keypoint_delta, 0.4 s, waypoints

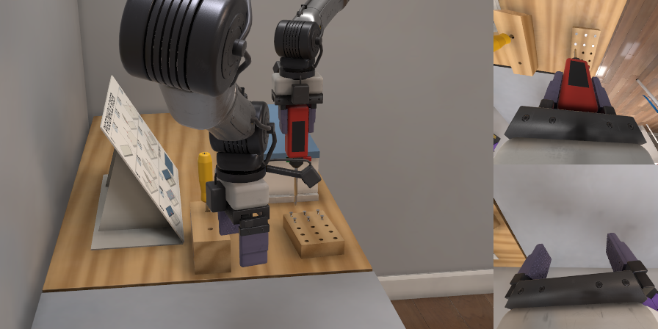R -12 480 950, 0 100 0, 31 0 -95, 94. L 95 450 1399, 0 100 0, 99 0 11, 42. Base. Camera 1477, 0 36 93, 100 1 0

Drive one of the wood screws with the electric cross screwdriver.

R500500500501500500501500500 L501499501491500498511500500 B500500500
